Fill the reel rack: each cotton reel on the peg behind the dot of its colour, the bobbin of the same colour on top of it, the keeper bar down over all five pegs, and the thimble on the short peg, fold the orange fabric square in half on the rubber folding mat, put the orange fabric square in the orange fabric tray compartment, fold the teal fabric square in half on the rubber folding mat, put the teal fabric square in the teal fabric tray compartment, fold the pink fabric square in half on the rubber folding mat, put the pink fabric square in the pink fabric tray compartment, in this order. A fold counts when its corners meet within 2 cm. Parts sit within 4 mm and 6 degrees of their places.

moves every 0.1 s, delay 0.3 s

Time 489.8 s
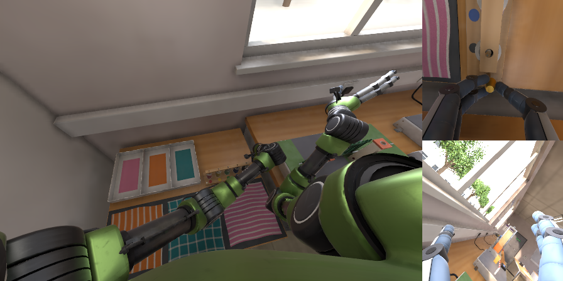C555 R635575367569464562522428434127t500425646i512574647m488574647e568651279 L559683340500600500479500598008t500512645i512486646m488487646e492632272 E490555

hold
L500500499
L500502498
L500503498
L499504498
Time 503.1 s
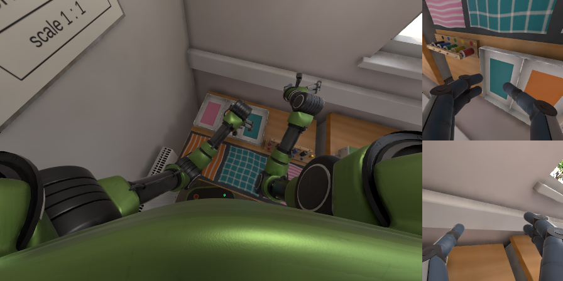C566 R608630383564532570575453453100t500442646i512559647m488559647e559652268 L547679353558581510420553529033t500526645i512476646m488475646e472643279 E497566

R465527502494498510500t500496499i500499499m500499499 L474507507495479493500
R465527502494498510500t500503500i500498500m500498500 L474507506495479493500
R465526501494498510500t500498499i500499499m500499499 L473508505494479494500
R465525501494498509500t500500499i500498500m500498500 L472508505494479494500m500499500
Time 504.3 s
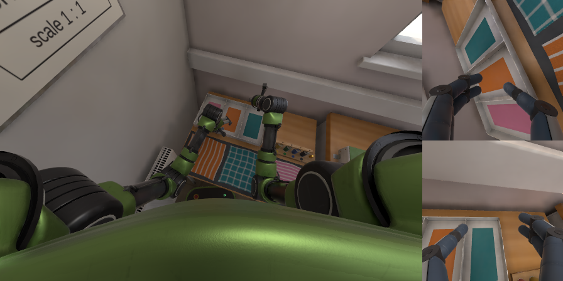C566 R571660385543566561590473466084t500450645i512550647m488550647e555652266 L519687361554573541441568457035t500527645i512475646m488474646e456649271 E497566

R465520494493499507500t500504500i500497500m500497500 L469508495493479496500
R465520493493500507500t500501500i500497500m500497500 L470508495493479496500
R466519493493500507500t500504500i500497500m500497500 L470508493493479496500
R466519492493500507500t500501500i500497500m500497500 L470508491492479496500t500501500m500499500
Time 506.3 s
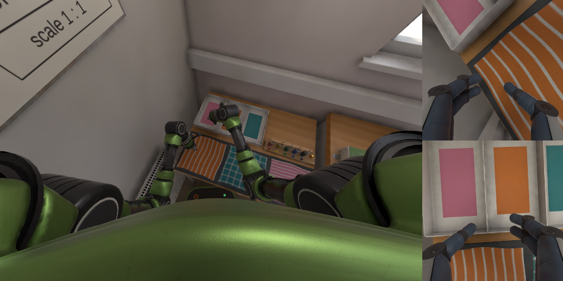C566 R509693370513596525595495469055t500464646i512536647m488536647e547651270 L469702339507591540551531420037t500527645i512473646m488473646e443653245 E497566

R466510484493501504500t500504499i500497499m500497499 L485502472489481498500
R467510483493501504500t500501500i500498500m500498500 L487501472489481498500
R468508483494502504500t500504500i500498500m500498500 L489501472489482498500
R470507484495502504500t500501500 L490501474490484498500i500499500
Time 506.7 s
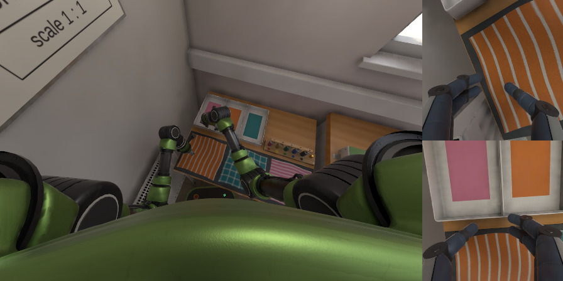C566 R497698365509598516595497468049t500467646i512532647m488532647e544651272 L462703330501596528569520431038t500528645i512473646m488473646e443653240 E497566

R473506486495501503500t500504500i500497500m500497500 L492500476491486498500
R476506487495501503500t500500501i500498500m500498500 L494500477491487498500
R479505488496501503500t500503500i500498500m500498500 L496499480492488498500
R481504489496501502500t500500499i500500501m500500501 L496499482493489498500
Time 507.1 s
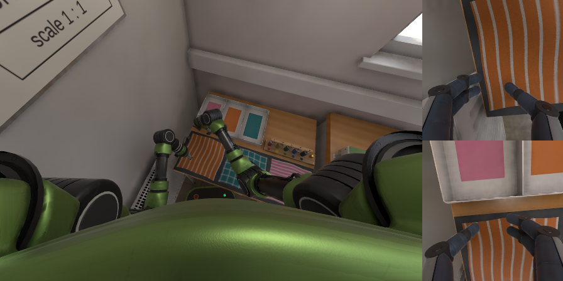C566 R485701359504600509594499466043t500470645i512530646m488530646e542650273 L458704320498599515583510446039t500528645i512473646m488473646e444652234 E497566

R484502490497501502500t500500499i500499500m500499500 L497499485494491499500
R486501491497501502500t500499500 L498499487495493499500
R489502492 L499499489496494499500
R491501494498500501500 L500499491497495499500
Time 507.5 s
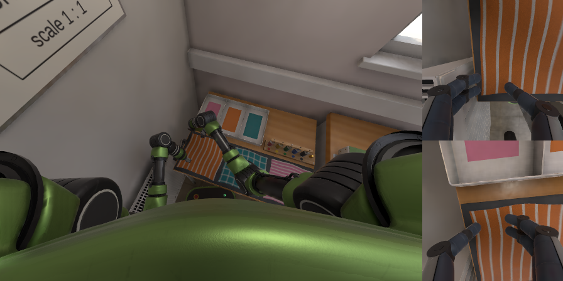C566 R478703355502600503594499465040t500472645i512529647m488529647e540649275 L456704313499600506591503458039t500528645i512472646m488473646e445652231 E497566

L500499494498497500500
hold
hold
hold
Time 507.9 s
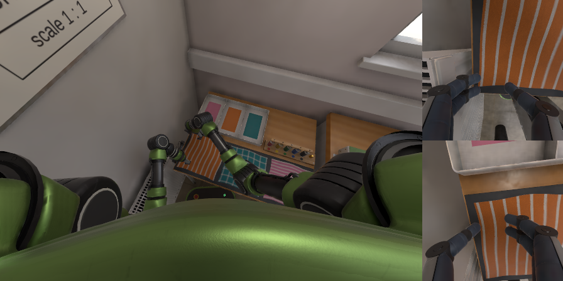C566 R473704353500600500594500465040t500471645i512528646m488528646e539649275 L456703309500600501594500465039t500528645i512472646m488473646e445651229 E497566

hold
hold
R502500500 L502500500
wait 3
R502505499 L501505499
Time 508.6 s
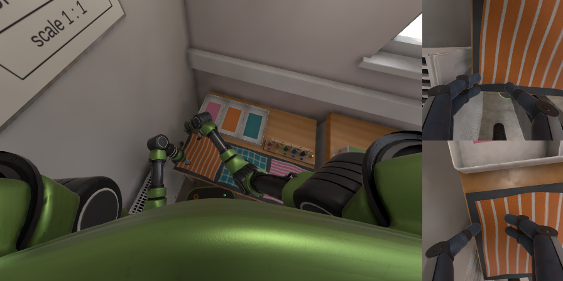C566 R473704353500600500594500465040t500471645i512528646m488528646e539649275 L456704309500600500594500465039t500528645i512472646m488473646e445652229 E497566

R502512498 L501511499
R502517498 L501516500
R502519498 L501518500
R502519499 L501517501
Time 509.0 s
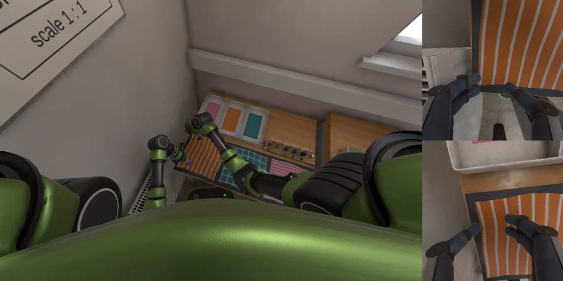C566 R474705353500600500594500465040t500471645i512528646m488528646e539649275 L456705309500600500594500465039t500528645i512472646m488473646e445652229 E497566

R502517498 L501516500
R502511498 L500510500
L500505499500500500500
hold
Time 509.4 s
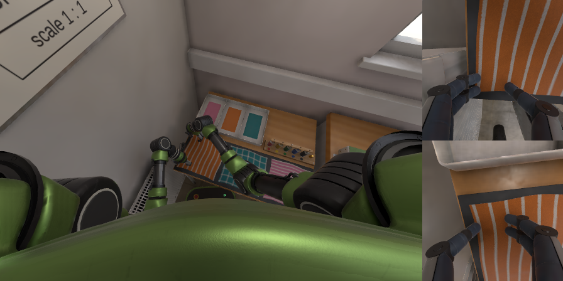C566 R474712352500600500594500465040t500471645i512528646m488528646e539649275 L456712310500600500594500465039t500528645i512472646m488473646e445652230 E497566

hold
L501499499
hold
R500501500 L501500499
R500502500 L500502499
R500503499 L500503499
R501503499 L500503499
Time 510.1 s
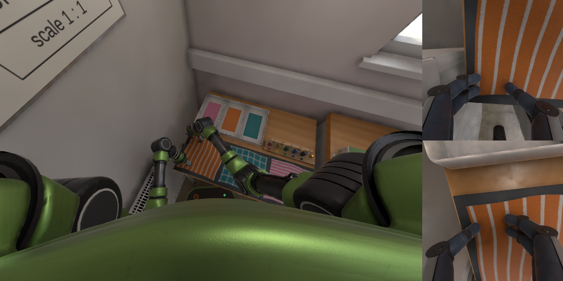C566 R474714352500600500594500465040t500471645i512528646m488528646e539649275 L456713310500600500594500465039t500528645i512472646m488473646e445652230 E497566

L501502500
R501503499500501500500 L501502500
L500503500
hold
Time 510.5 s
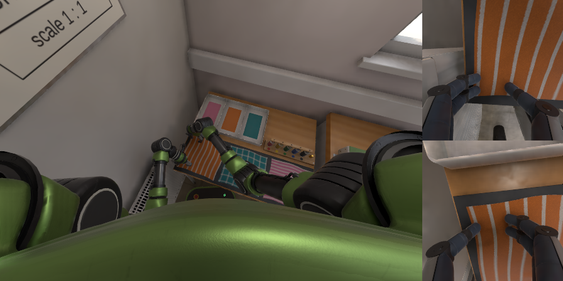C566 R474714352500600500594500465040t500471645i512528646m488528646e539649275 L456714310500600500594500465039t500528645i512472646m488473646e445652230 E497566

R501503499500500500500t500505499i500496499m500496499 Lt500495499i500503500m500503500
Rt500511497i500492498m500492498 Lt500490498i500507499m500507499
R501502499t500515495i500488497m500488497 L501502500t500485496i500511498m500511498
R501502499t500516495i500488497m500487497 Lt500485495i500513497m500513497
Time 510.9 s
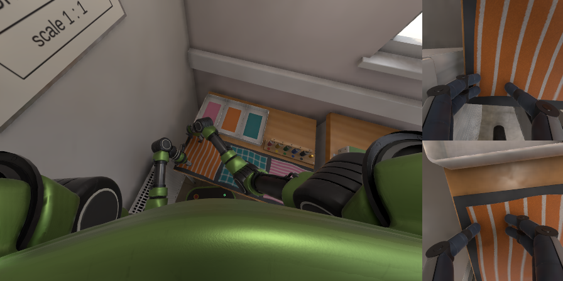C566 R474714353500600500593500464040t500471645i512528646m488528646e539649276 L456714310500600500594500465039t500528645i512472646m488473646e445652231 E497566

Rt500511497i500491498m500488498 Lt500506502i500500501m500499501
R500501499t500491505i500506503m500505503 Lt500508504m500496502
R500501499i500508504m500506504 L500501498t500509504i500495503m500494503
Rt500490504i500506503 Lm500496502
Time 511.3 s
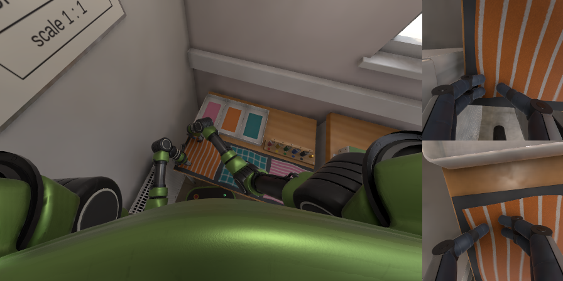C566 R475715352500600500593500464011t500489640i512515643m488518644e539649275 L456715310500600500594500465016t500515642i512481644m488482644e445652230 E497566

R501503499t500494502i500504502 Lt500499500i500501500m500501500
Rt500497501m500504502 Lt500494498i500504499m500504499
Rt500502500i500499500m500500501 Lt500490497i500508498m500508498
Rt500505499i500497500m500497500 L500502499t500489496i500509498m500509498
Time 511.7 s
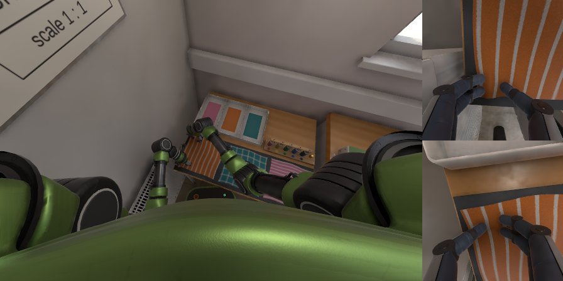C566 R474714353500600500593500464021t500481644i512519646m488519646e539649275 L456714310500600500594500465023t500520645i512480646m488480646e445652231 E497566

R501503499t500506498i500496499m500496499 Lt500493498
R501502498t500507498i500495499m500495499
Rt500508497i500492498m500492498 L501502499t500509505i500496503m500493503
R500501499t500506498 Lt500509505m500494503
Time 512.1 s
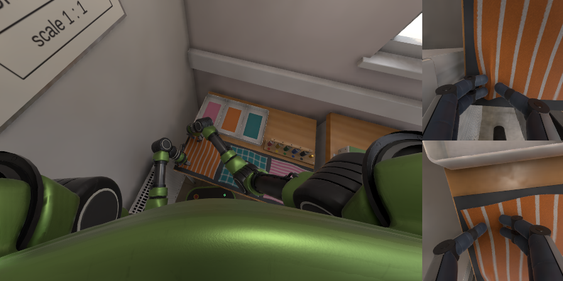C566 R474714353500600500593500464017t500484644i512518646m488518646e539649275 L456715310500600500594500465006t500510641i512486644m488488644e445652231 E497566

Rt500494504i500501502m500504502 Lt500507503i500497502
R500501500t500496502i500502501m500501501 Lt500503502i500499502m500498502
R500502500t500494503i500503502m500501502 Lt500499500i500501500m500501500
R501503499t500500501i500500501m500500501 L500502499t500494498i500504499m500504499
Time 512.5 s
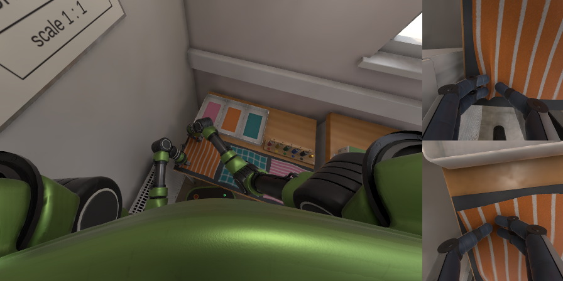C566 R474715352500600500593500464006t500490642i512512645m488514645e539649275 L456714310500600500594500465009t500513644i512486645m488487645e444652231 E497566

Rt500504499i500497500m500497500 Lt500493497i500505498m500505498
R501503499t500509497i500493498m500493498 Lt500493497i500506498m500506498
Rt500512495i500490497m500490497 Lt500493497i500507498m500507498
R500502500t500508496i500492497 Lt500495499m500505499
